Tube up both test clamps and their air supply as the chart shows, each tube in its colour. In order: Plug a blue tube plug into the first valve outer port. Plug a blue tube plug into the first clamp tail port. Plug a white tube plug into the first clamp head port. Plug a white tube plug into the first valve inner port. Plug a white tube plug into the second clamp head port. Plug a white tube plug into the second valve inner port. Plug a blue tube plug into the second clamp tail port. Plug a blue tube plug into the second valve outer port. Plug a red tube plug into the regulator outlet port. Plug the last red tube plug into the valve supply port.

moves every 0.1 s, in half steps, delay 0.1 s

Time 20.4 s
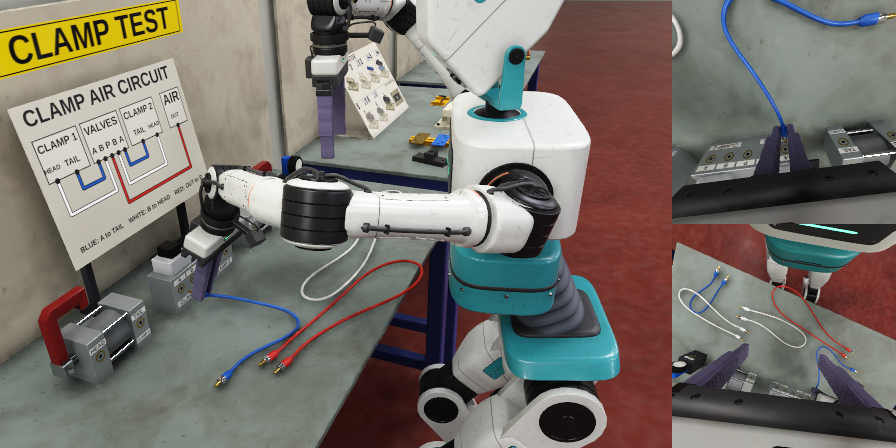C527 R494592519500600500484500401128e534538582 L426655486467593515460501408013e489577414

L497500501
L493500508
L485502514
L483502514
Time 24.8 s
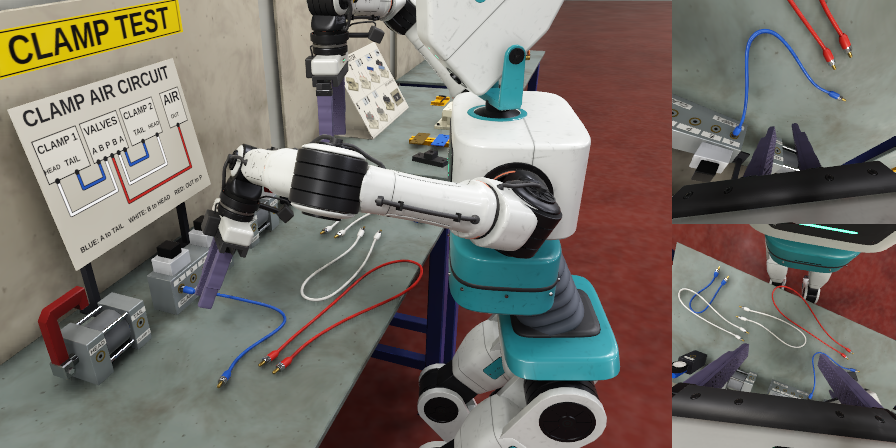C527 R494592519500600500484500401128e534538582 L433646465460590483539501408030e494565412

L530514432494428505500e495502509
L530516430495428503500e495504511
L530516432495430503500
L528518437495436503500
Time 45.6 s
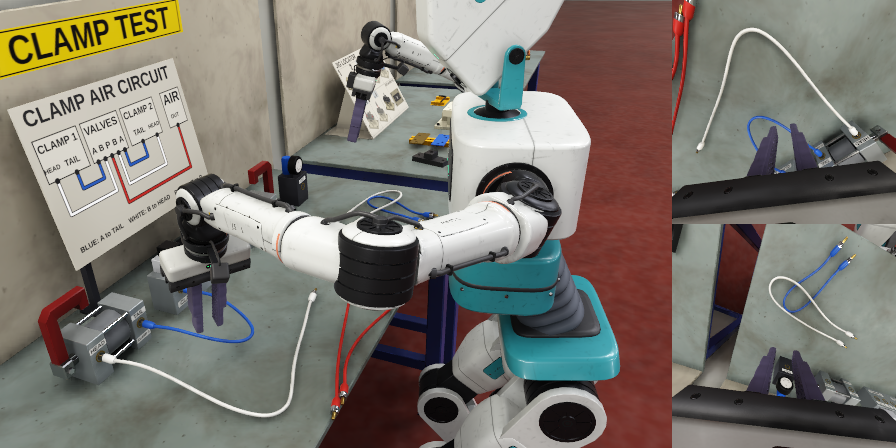C527 R505622616476597504484500401030e586588633 L441645450485596523413498451024e506579384

L614514531494554494500
L613512533493554496500
L614512531493552496500
L612514531493552496500
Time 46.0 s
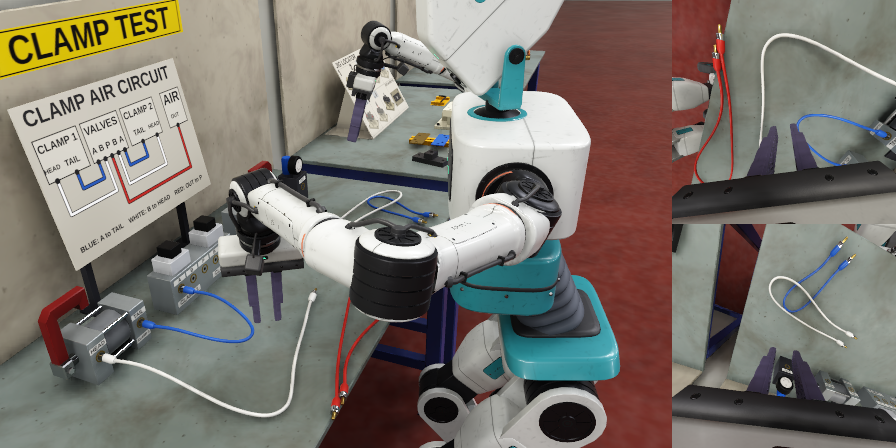C527 R505622616476597504484500401030e586588633 L466648457496598522401499488024e510580380

L612514531492552498500e497494503
L612514531494552498500e493490510
L608514531494550498500e485492516
L601518527494546498500e480490523
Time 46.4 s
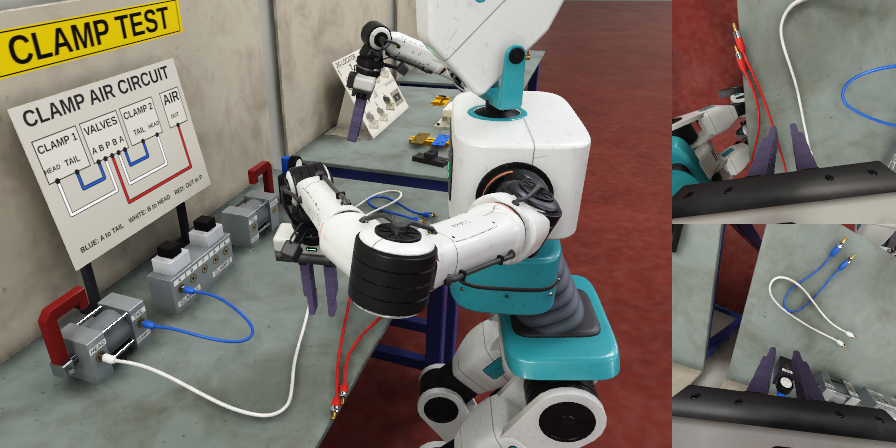C527 R505622616476597504484500401030e586588633 L490651463504599516404499526024e510579380

L587520523496540501500
L554526515498526499500
L523532507
L508532502501502498500
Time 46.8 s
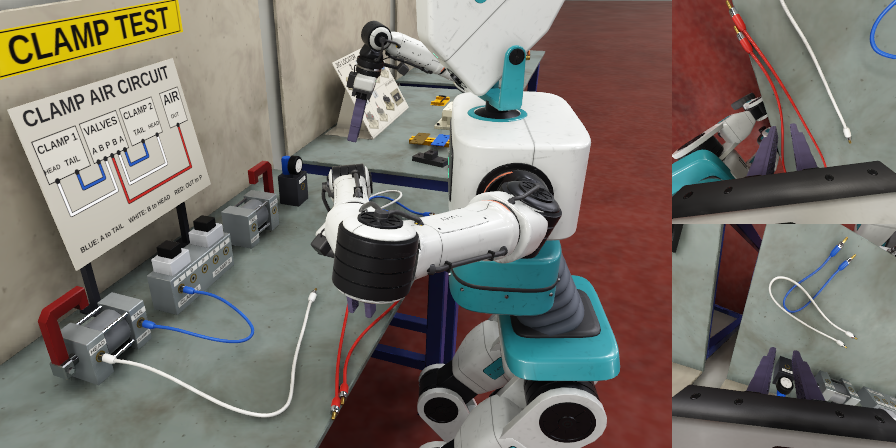C527 R505622616476597504484500401030e586588633 L505657468507599512413500549024e505578386

L502528501
L500534500
L500540500500500500500
L500532500
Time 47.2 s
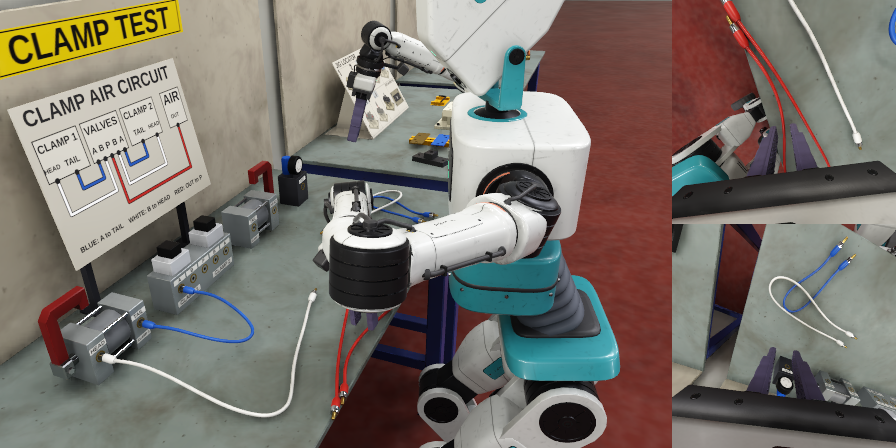C527 R505622616476597504484500401030e586588633 L506663468507599512413500549024e504581386

L500520500
hold
L500502500
hold
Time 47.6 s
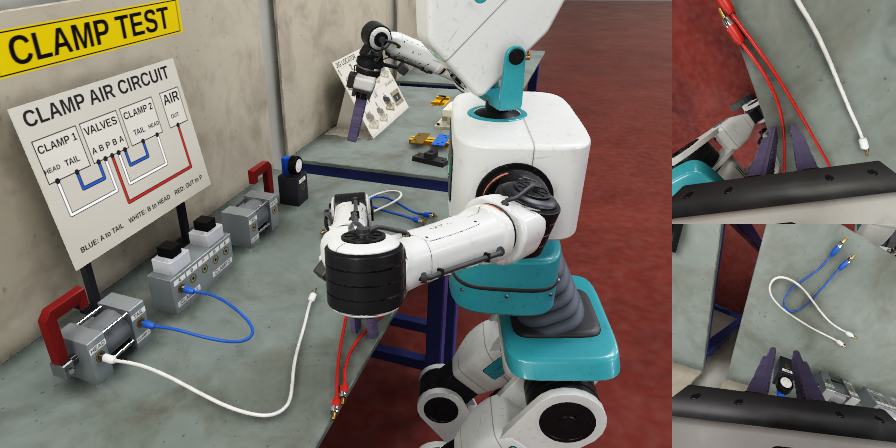C527 R505622616476597504484500401030e586588633 L506667468507599512413500549024e503583387

hold
L501500498500500500476
L501502496
hold
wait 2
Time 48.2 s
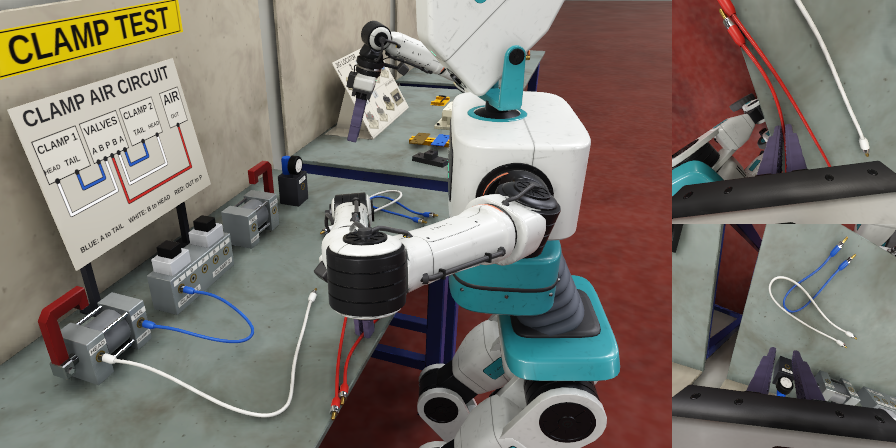C527 R505622616476597504484500401030e586588633 L506667467507599512413500549005e504583386

hold
hold
L495500509500504500500
L490500520500508500500
L484500531500510500500
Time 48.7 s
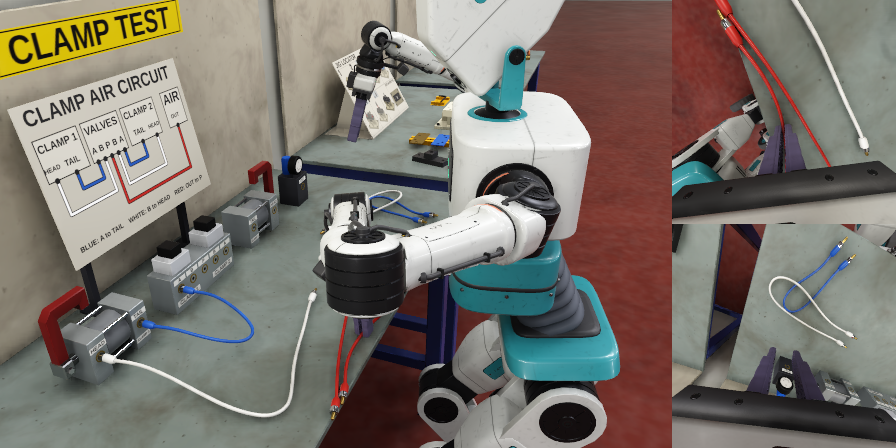C527 R505622616476597504484500401030e586588633 L505667468507599512414500551005e503583387

L482500538502512501500
L479500540502512501500e474492544
L480500538500512500500
L485500529500508500500
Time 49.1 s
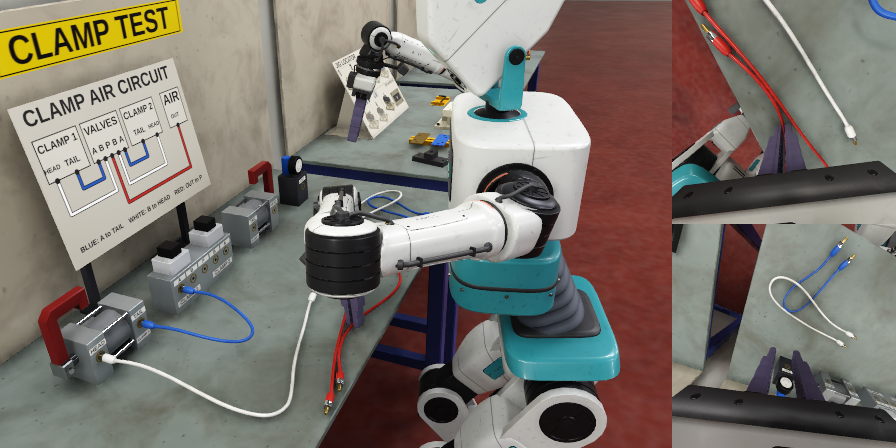C527 R505622616476597504484500401030e586588633 L501667476508599511419500558005e497582395

L492500519502506501500
L495500509
hold
hold
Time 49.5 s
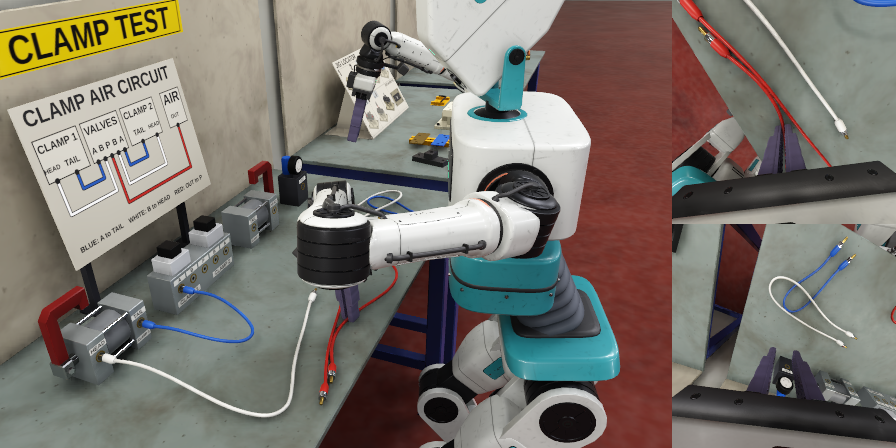C527 R505622616476597504484500401030e586588633 L499667480509599511421500562005e494582399

hold
hold
L500500500500500500539
hold
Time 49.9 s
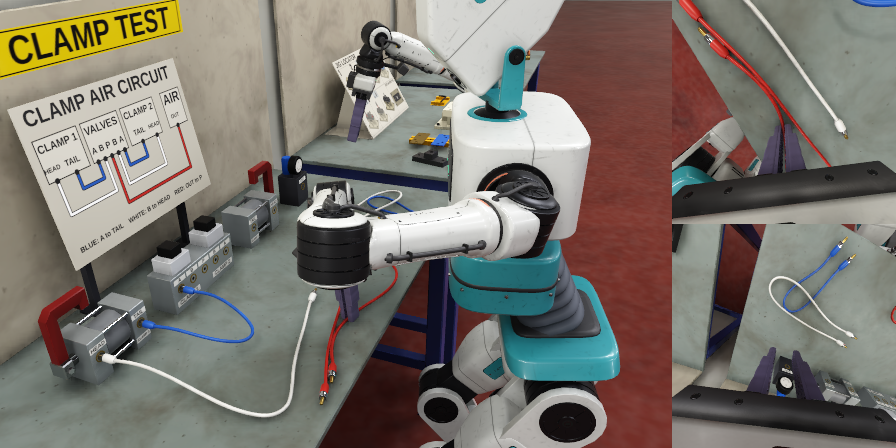C527 R505622616476597504484500401030e586588633 L499667480509599511421500562005e494582399

hold
hold
hold
hold
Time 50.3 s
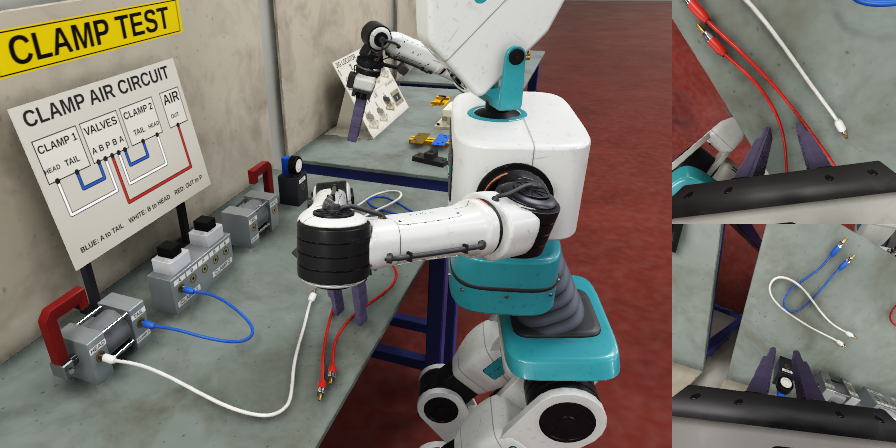C527 R505622616476597504484500401030e586588633 L499667480509599511421500562044e494582399

hold
hold
L500498500
hold
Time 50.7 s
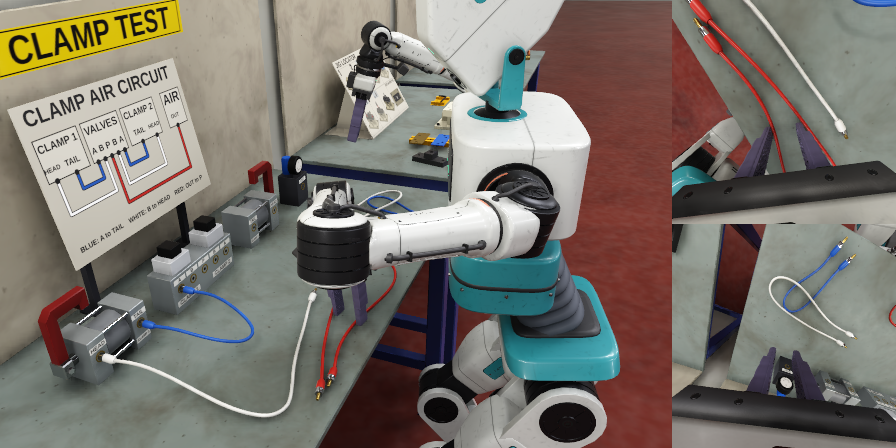C527 R505622616476597504484500401030e586588633 L499667480509599511421500562044e494582399

L501498496
L504498493
L505494489
L507492485
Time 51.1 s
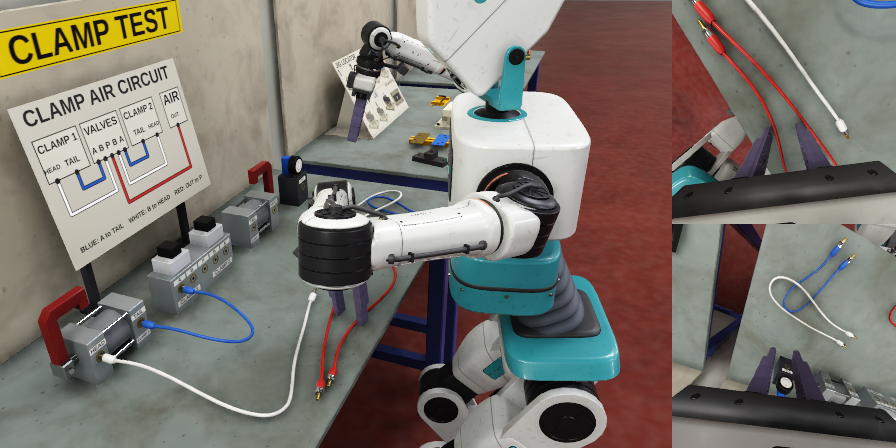C527 R505622616476597504484500401030e586588633 L500666479509599511421500562044e495582398

L509484484
L509468486
L505452489
L502444494
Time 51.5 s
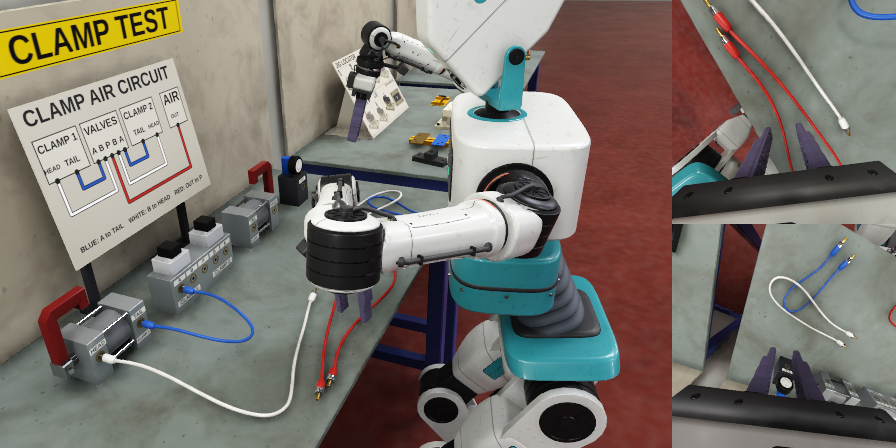C527 R505622616476597504484500401030e586588633 L501661476508599511421500562044e498580395

L501446498
L499456502e506474502
L500472500
L500488500
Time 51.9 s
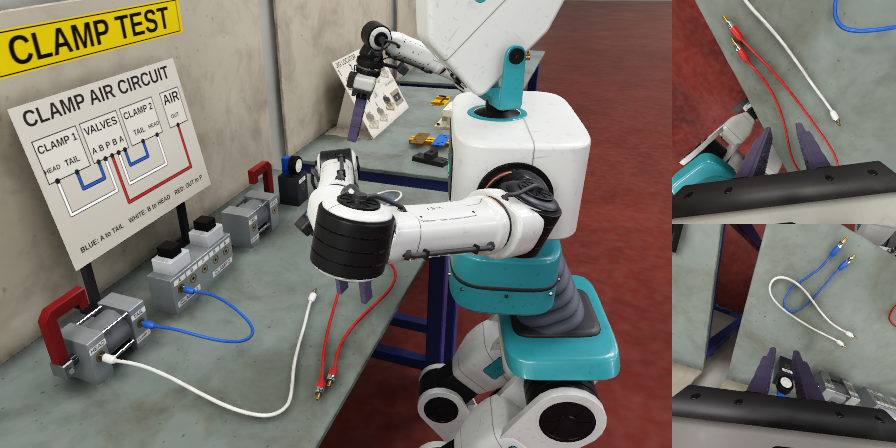C527 R505622616476597504484500401030e586588633 L501650475508599511421500562044e500575393

hold
hold
L500500500
L494500506501496498486
L478502523506486495500
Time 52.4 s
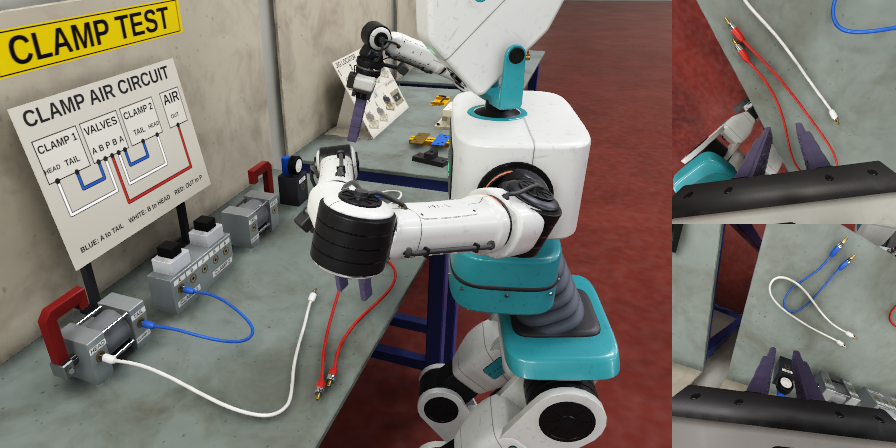C527 R505622616476597504484500401030e586588633 L501649475509599511421500562044e500574393

L458504541511476493500
L440506559518464491500
L430510570522458490500
L425516573526456491500e485524516
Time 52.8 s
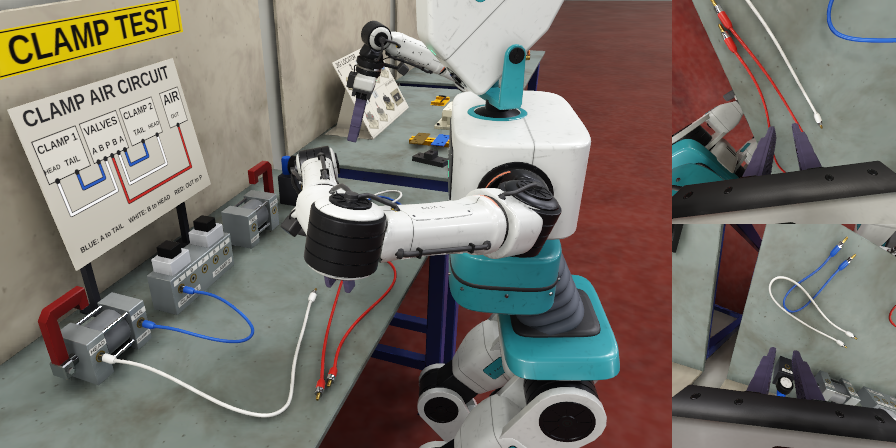C527 R505622616476597504484500401030e586588633 L493650484511597520412500547030e497577396

L434522563523462494500e487522515
L464530535513478498500e493518508
L488528513506492500500
L497514503
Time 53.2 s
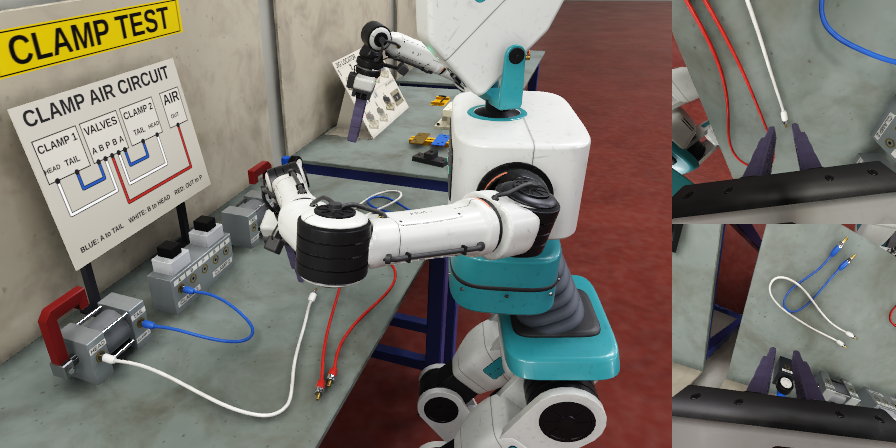C527 R505622616476597504484500401030e586588633 L480655496509593536403501523030e494582400

hold
L501502498
hold
hold
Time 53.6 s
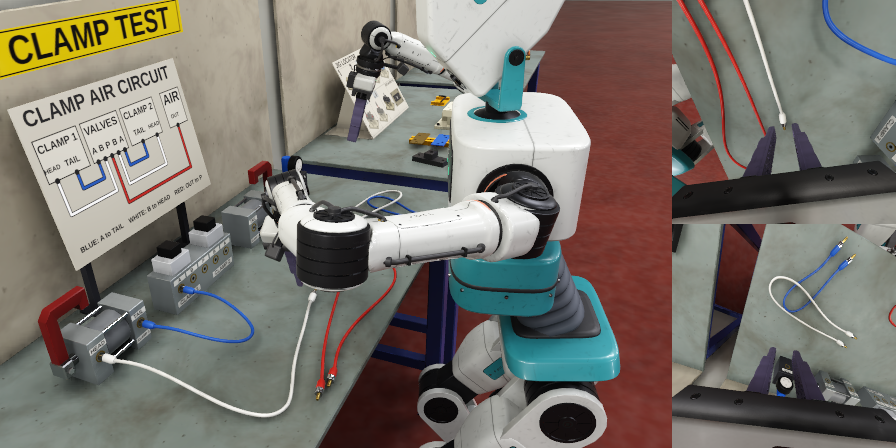C527 R505622616476597504484500401030e586589633 L480657496509592538403500522030e494583399

L500510500
L502522501
L501534503
L499540502
